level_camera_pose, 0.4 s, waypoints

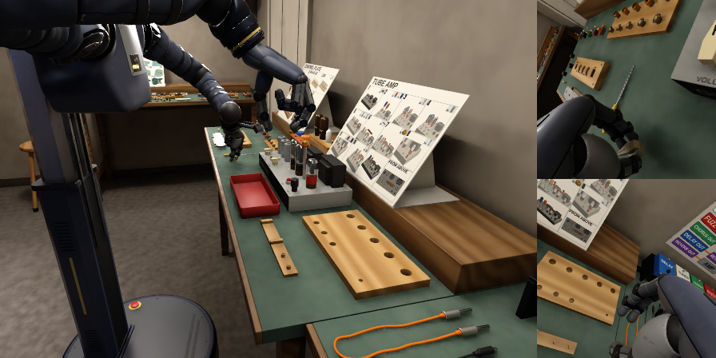R 23 138 589, 0 100 0, 100 0 6, 30, tips 15 24 124, 23 69 125, 6 70 125, -10 40 66, -21 39 60. L -136 417 1231, -25 97 7, -26 0 -97, 12, tips 15 -33 125, 24 -62 126, 6 -58 125, -10 -41 57, -22 -41 52. Base. Camera 450, 0 38 92, 100 0 0
R506535397500600500600500506030t500500500i500500500m500500500r500500500l500500500 L466604558475597507474500403012t500500500i500500500m500500500r500500500l500500500 B500500500

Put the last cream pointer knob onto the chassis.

Ri500501500m500501500 L470592555478597514447500415000t501488497i499507498m500505498r500500499l500499498
